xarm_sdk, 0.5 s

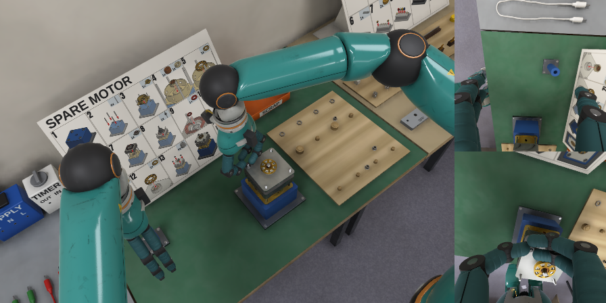R 569 -25 127, -8 -5 -100, 6 -100 5, 0, tips 0 -9 129, 12 4 128, -12 10 131. L 596 225 172, 0 0 -100, 97 -25 0, 126, tips 0 76 146, 12 -74 147, -12 -74 147. Base. Camera 277 262 778, 44 -36 -82, -75 -65 -11
right.set_servo_cartesian([568.9, -25.0, 127.2, 177.2, 4.9, 3.3])
right.set_gripper_position(0)
right.move_thumb(0.0, -9.0, 129.1)
right.move_index(11.5, 4.4, 128.4)
right.move_middle(-11.5, 10.3, 131.4)
left.set_servo_cartesian([596.1, 225.1, 171.6, -179.7, 0.0, 75.4])
left.set_gripper_position(850)
left.move_thumb(0.0, 75.7, 145.8)
left.move_index(11.5, -74.1, 146.6)
left.move_middle(-11.5, -73.9, 146.6)
base.move(0.0, 0.0, 0.0)

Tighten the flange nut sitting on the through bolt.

right.set_servo_cartesian([564.8, -19.7, 126.8, 183.1, 4.7, 69.2])
right.set_gripper_position(45)
right.move_thumb(0.0, -13.0, 129.1)
right.move_index(11.5, 10.4, 129.3)
right.move_middle(-11.5, 12.9, 131.4)
left.set_servo_cartesian([595.9, 224.9, 171.6, -179.7, 0.0, 75.4])
left.set_gripper_position(848)
left.move_thumb(0.0, 75.6, 145.9)
left.move_index(11.5, -74.0, 146.7)
left.move_middle(-11.5, -73.8, 146.7)
